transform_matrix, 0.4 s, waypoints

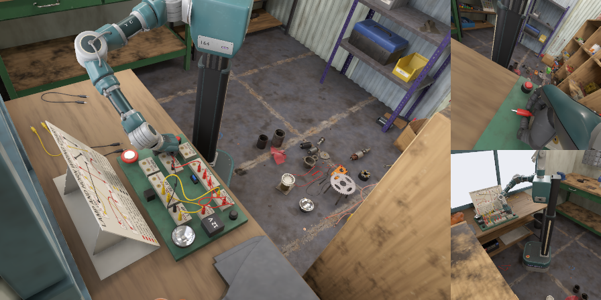R 395 -84 802, -13 -14 -98, -73 68 0, 9, tips 17 30 106, 18 64 107, 6 43 74, -10 40 66, -21 39 60. Base. Camera 1211 182 1791, -67 -3 -74, -19 97 14
matrix: -0.667 -0.733 -0.133 0.395 -0.719 0.681 -0.139 -0.084 0.192 0.003 -0.981 0.802; gripper: 0.009; thumb: 0.017 0.030 0.106; index: 0.018 0.064 0.107; middle: 0.006 0.043 0.074; ring: -0.010 0.040 0.066; little: -0.021 0.039 0.060
base: 0.000 0.000 0.000

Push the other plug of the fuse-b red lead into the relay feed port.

matrix: -0.667 -0.733 -0.134 0.394 -0.719 0.680 -0.141 -0.085 0.194 0.002 -0.981 0.803; thumb: 0.018 0.030 0.107; middle: 0.006 0.044 0.074; ring: -0.011 0.040 0.067
